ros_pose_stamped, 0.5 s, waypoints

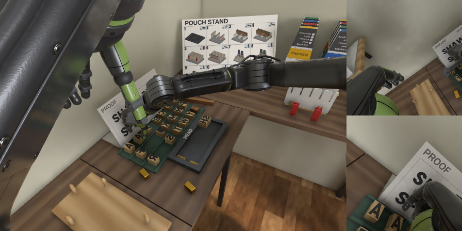R 624 -70 48, 5 0 -100, 100 0 5, 25, tips 15 19 124, 15 75 125, 7 43 74, -10 40 66, -21 39 60. L 448 117 352, 0 0 -100, -100 0 0, 96, tips 15 12 123, 21 -106 124, 4 -106 125, -13 -107 122, -28 -104 102. Base. Camera 240 256 514, 44 -63 -64, -85 -52 -7
right_pose: {position: {x: 0.6239, y: -0.0701, z: 0.0483}, orientation: {x: 0.708, y: 0.706, z: 0.018, w: 0.018}}
right_gripper: {position: 0.0253}
right_thumb: {thumb_x: 0.0151, thumb_y: 0.0187, thumb_z: 0.1240}
right_index: {index_x: 0.0148, index_y: 0.0748, index_z: 0.1249}
right_middle: {middle_x: 0.0065, middle_y: 0.0433, middle_z: 0.0739}
right_ring: {ring_x: -0.0099, ring_y: 0.0404, ring_z: 0.0658}
right_little: {little_x: -0.0214, little_y: 0.0386, little_z: 0.0598}
left_pose: {position: {x: 0.4481, y: 0.1167, z: 0.3521}, orientation: {x: 0.707, y: -0.707, z: -0.001, w: 0.000}}
left_gripper: {position: 0.0960}
left_thumb: {thumb_x: 0.0150, thumb_y: 0.0120, thumb_z: 0.1231}
left_index: {index_x: 0.0211, index_y: -0.1057, index_z: 0.1242}
left_middle: {middle_x: 0.0040, middle_y: -0.1062, middle_z: 0.1253}
left_ring: {ring_x: -0.0126, ring_y: -0.1069, ring_z: 0.1215}
left_little: {little_x: -0.0282, little_y: -0.1044, little_z: 0.1022}
base: {forward: 0.0000, left: 0.0000, turn_left: 0.000}

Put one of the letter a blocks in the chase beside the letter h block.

right_pose: {position: {x: 0.6233, y: -0.0720, z: 0.0369}, orientation: {x: 0.708, y: 0.706, z: 0.019, w: 0.018}}
right_gripper: {position: 0.0172}
right_thumb: {thumb_x: 0.0151, thumb_y: 0.0232, thumb_z: 0.1235}
right_index: {index_x: 0.0154, index_y: 0.0713, index_z: 0.1244}
right_middle: {middle_x: 0.0065, middle_y: 0.0433, middle_z: 0.0740}
right_ring: {ring_x: -0.0099, ring_y: 0.0404, ring_z: 0.0655}
right_little: {little_x: -0.0210, little_y: 0.0391, little_z: 0.0595}
left_pose: {position: {x: 0.4480, y: 0.1166, z: 0.3521}, orientation: {x: 0.707, y: -0.707, z: -0.001, w: 0.001}}
base: {forward: 0.0000, left: -0.0001, turn_left: 0.000}
